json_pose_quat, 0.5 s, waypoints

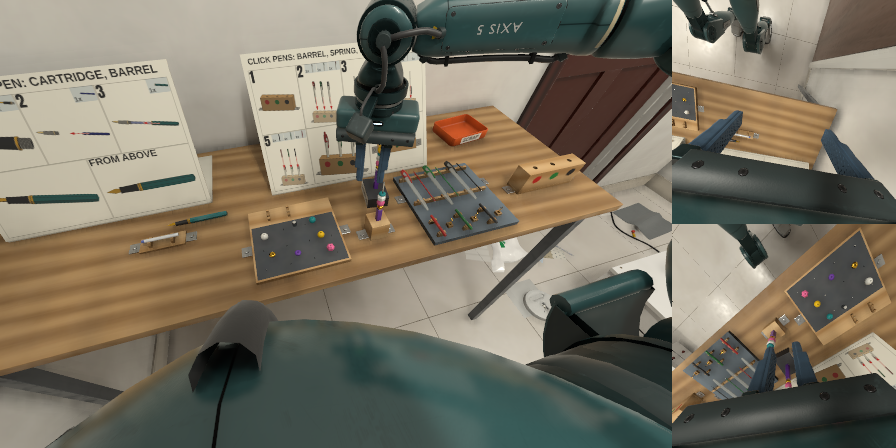R 435 -178 172, 0 0 -100, 42 91 0, 24. L 310 364 288, 0 0 -100, 0 100 0, 110. Base. Head -16 51. Camera 102 -21 478, 61 -18 -77, -28 -96 0
{"right": {"position": [0.435, -0.178, 0.172], "rotation": [0.001, 0.213, 0.977, -0.002], "gripper": 0.024}, "left": {"position": [0.310, 0.364, 0.288], "rotation": [0.000, 0.000, 1.000, 0.000], "gripper": 0.110}, "base": [0.000, 0.000, 0.000], "head": [-0.281, 0.884]}

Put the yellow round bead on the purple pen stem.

{"right": {"position": [0.446, -0.092, 0.069], "rotation": [0.000, 0.413, 0.911, -0.001]}, "left": {"position": [0.311, 0.364, 0.288]}}
